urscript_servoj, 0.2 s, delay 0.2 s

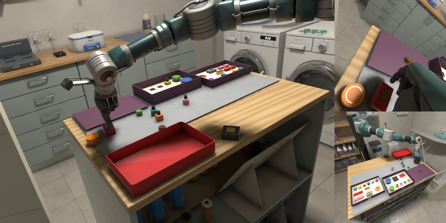R joints 85 24 -104 46 -114 78 -81, 717 -271 53, -4 9 -99, 33 -94 -10, 44, tips 15 6 125, 15 87 126, 6 43 74, -10 40 66, -21 39 60. Torso joints 726. Base. Camera 514 498 449, 0 -89 -45, -99 6 -10
servoj([1.4784, 0.4224, -1.8236, 0.7986, -1.9863, 1.3625, -1.4126])
rq_move(137)
set_thumb([0.015, 0.006, 0.125])
set_index([0.015, 0.087, 0.126])
set_middle([0.006, 0.043, 0.074])
set_ring([-0.010, 0.040, 0.066])
set_little([-0.021, 0.039, 0.060])
set_torso([0.726])
set_base([0.000, 0.000, 0.0000])

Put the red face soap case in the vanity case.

servoj([1.4519, 0.4088, -1.8273, 0.7720, -1.9910, 1.3370, -1.4094])
set_base([0.000, 0.000, 0.0001])
